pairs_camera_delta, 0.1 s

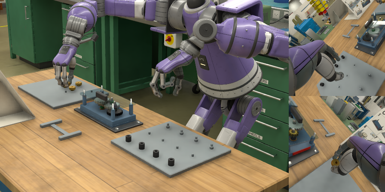R -291 -51 1807, -1 94 33, -42 30 -86, 18, tips 15 28 125, 23 62 126, 6 62 126, -10 42 56. L 71 -11 1484, -2 94 34, 97 -7 23, 36, tips 15 -21 124, 24 -72 125, 6 -72 125, -10 -40 67. Base. Camera 662, 1 -94 -34

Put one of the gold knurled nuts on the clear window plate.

R: position x=+24 y=-28 z=-40 rotation rx=+0.0 ry=-2.3 rz=-0.9 grip=-15 thumb thumb_x=+0 thumb_y=+12 thumb_z=-3 index index_x=-1 index_y=-4 index_z=-2 middle middle_x=+0 middle_y=-8 middle_z=-3 ring ring_x=+0 ring_y=+1 ring_z=+0 | L: position x=+0 y=+0 z=+0 grip=+1 thumb thumb_x=+0 thumb_y=+0 thumb_z=+0 index index_x=+0 index_y=+0 index_z=+0 middle middle_x=+0 middle_y=+0 middle_z=+0 ring ring_x=+0 ring_y=-1 ring_z=+0 | base forward=+0 left=+0 turn_left=+0.0
